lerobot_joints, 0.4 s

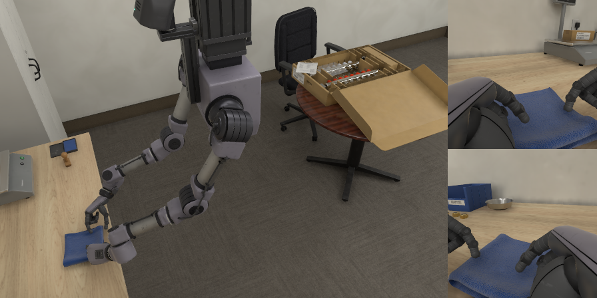R joints 20 -6 56 50 -38 -24, 574 -55 43, 5 63 -77, 99 9 14, 30, tips 15 16 125, 23 77 126, 5 44 74, -11 40 66, -27 38 60. L joints 20 -6 55 51 -39 -26, 575 55 45, 5 -64 -77, -98 10 -15, 30, tips 15 -16 124, 23 -77 126, 5 -43 74, -11 -40 66, -27 -38 59. Torso joints 718. Base. Camera 322 1084 1322, -21 -73 -65, -95 31 -4
{"right_j1.pos": 19.5, "right_j2.pos": -6.4, "right_j3.pos": 55.5, "right_j4.pos": 49.6, "right_j5.pos": -38.3, "right_j6.pos": -24.5, "right_grip.pos": 31, "right_thumb_x.pos": 14.8, "right_thumb_y.pos": 15.7, "right_thumb_z.pos": 124.8, "right_index_x.pos": 23.2, "right_index_y.pos": 77.2, "right_index_z.pos": 126.0, "right_middle_x.pos": 5.0, "right_middle_y.pos": 43.7, "right_middle_z.pos": 74.0, "right_ring_x.pos": -11.3, "right_ring_y.pos": 40.3, "right_ring_z.pos": 65.8, "right_little_x.pos": -27.0, "right_little_y.pos": 37.6, "right_little_z.pos": 59.6, "left_j1.pos": 19.8, "left_j2.pos": -5.9, "left_j3.pos": 55.4, "left_j4.pos": 51.4, "left_j5.pos": -39.2, "left_j6.pos": -25.9, "left_grip.pos": 31, "left_thumb_x.pos": 15.0, "left_thumb_y.pos": -15.6, "left_thumb_z.pos": 124.3, "left_index_x.pos": 23.2, "left_index_y.pos": -77.2, "left_index_z.pos": 125.8, "left_middle_x.pos": 5.0, "left_middle_y.pos": -43.5, "left_middle_z.pos": 74.3, "left_ring_x.pos": -11.3, "left_ring_y.pos": -40.4, "left_ring_z.pos": 65.7, "left_little_x.pos": -27.1, "left_little_y.pos": -37.9, "left_little_z.pos": 59.2, "t1.pos": 717.8, "forward.pos": 0.0, "left.pos": 0.0, "turn_left.pos": 0.0}

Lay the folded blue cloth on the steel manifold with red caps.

{"right_j1.pos": 20.1, "right_j2.pos": -6.2, "right_j3.pos": 53.7, "right_j4.pos": 51.0, "right_j5.pos": -37.4, "right_j6.pos": -26.0, "right_grip.pos": 31, "right_thumb_x.pos": 14.8, "right_thumb_y.pos": 15.4, "right_thumb_z.pos": 124.8, "right_index_x.pos": 22.8, "right_index_y.pos": 77.3, "right_index_z.pos": 126.0, "right_middle_x.pos": 5.0, "right_middle_y.pos": 44.0, "right_middle_z.pos": 74.6, "right_ring_x.pos": -11.5, "right_ring_y.pos": 40.7, "right_ring_z.pos": 65.9, "right_little_x.pos": -27.1, "right_little_y.pos": 37.7, "right_little_z.pos": 60.0, "left_j1.pos": 20.4, "left_j2.pos": -5.6, "left_j3.pos": 53.2, "left_j4.pos": 52.9, "left_j5.pos": -37.9, "left_j6.pos": -27.7, "left_grip.pos": 31, "left_thumb_x.pos": 15.1, "left_thumb_y.pos": -15.8, "left_thumb_z.pos": 124.3, "left_index_x.pos": 22.9, "left_index_y.pos": -76.9, "left_index_z.pos": 125.8, "left_middle_x.pos": 5.0, "left_middle_y.pos": -43.5, "left_middle_z.pos": 74.1, "left_ring_x.pos": -11.7, "left_ring_y.pos": -40.3, "left_ring_z.pos": 65.8, "left_little_x.pos": -27.4, "left_little_y.pos": -37.8, "left_little_z.pos": 59.3, "t1.pos": 717.8, "forward.pos": 0.0, "left.pos": -0.2, "turn_left.pos": 0.0}
